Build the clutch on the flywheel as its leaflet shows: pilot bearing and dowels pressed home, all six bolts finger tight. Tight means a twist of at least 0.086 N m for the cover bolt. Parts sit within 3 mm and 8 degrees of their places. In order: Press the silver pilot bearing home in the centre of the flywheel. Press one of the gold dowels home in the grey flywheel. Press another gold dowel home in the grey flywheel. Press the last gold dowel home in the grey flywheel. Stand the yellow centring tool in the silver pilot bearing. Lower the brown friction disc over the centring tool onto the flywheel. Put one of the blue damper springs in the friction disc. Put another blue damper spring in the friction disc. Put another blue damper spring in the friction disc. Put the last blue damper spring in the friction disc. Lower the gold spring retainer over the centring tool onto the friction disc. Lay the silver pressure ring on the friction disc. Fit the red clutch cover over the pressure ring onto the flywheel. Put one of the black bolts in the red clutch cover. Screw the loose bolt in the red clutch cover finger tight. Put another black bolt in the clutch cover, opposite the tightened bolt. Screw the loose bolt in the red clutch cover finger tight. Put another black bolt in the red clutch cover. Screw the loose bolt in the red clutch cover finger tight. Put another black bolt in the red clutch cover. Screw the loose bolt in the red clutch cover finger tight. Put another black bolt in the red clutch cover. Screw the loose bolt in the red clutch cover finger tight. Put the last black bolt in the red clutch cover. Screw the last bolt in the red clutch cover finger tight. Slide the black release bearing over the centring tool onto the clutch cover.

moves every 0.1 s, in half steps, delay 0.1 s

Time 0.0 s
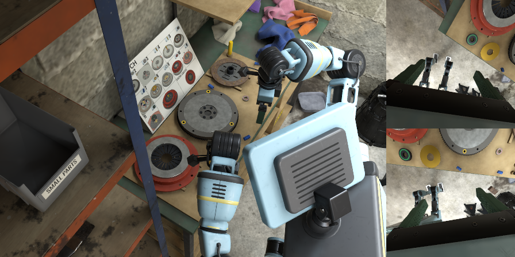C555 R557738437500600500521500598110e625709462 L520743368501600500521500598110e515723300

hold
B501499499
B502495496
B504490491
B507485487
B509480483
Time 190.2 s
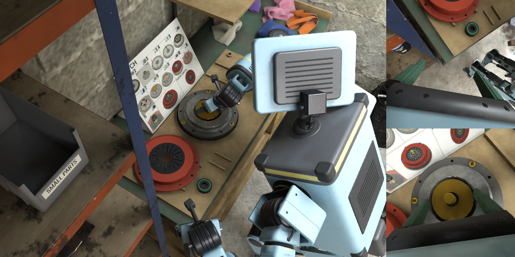C555 R513788479466583544579500561098e580736516 L502773347491588547598499520110e545766268

R500490500500498500500
R500476500500496500500
R498458500500492500500
R495446497500488500496
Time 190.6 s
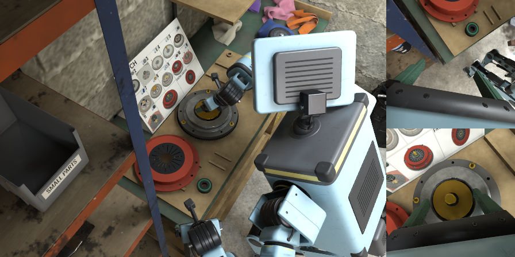C555 R513784479466583543578500563098e580735516 L502773347491588547598499520110e545766268

R489448486500482500500
R478460472500476500488
R466482456500472500500
R458498447500468500490
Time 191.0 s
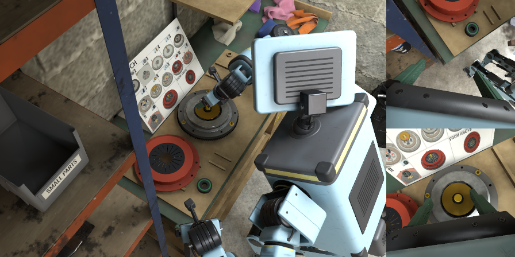C555 R510775475460583537568500574083e581730515 L502773347491588547598499520110e545766268

R455506442500466502500
R457506442500466502490
R459506441500464502500
R457504442500464502490
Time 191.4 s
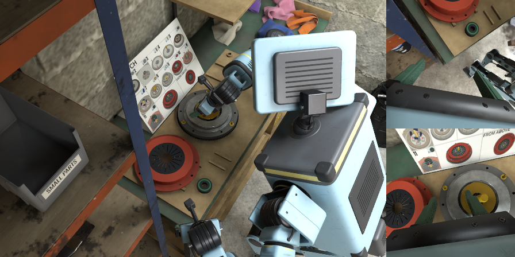C555 R499776461450583525544500590063e574732509 L502773347491588547598499520110e545766268

R459504439500466502500
R458504437500466502490
R458504435498464502500
R455508432498464500489
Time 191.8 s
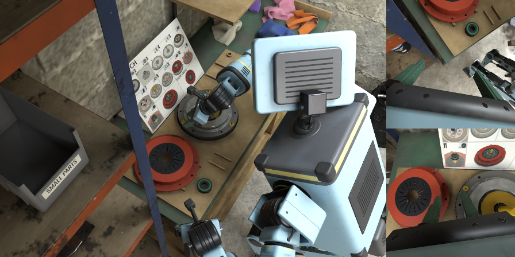C555 R491776450445582513523499597043e569734504 L502773347491588547598499520110e545766268

R454518428500466502500
R451526422500466502489
R453530422500468502500
R456532426498470502493
